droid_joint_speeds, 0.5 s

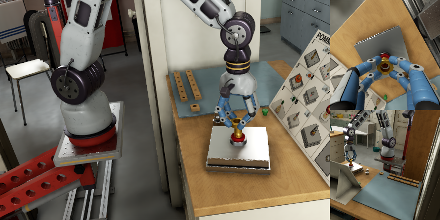R joints 24 21 113 0 46 -166, 729 -196 118, -1 0 -100, -80 60 0, 15, tips 19 -15 146, 18 16 146, -18 17 146, -18 -16 146. Torso joints 403. Base. Camera 519 -952 600, 2 87 -48, 99 -8 -11

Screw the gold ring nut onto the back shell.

[-0.01, 0.03, 0.00, 0.00, -0.04, 0.00, 1.00, 0.000, 0.000, 0.000, 0.002, -0.002, 0.000, 0.002, 0.001, 0.002, 0.002, 0.001, -0.001, 0.000, 0.000, 0.000, 0.000]
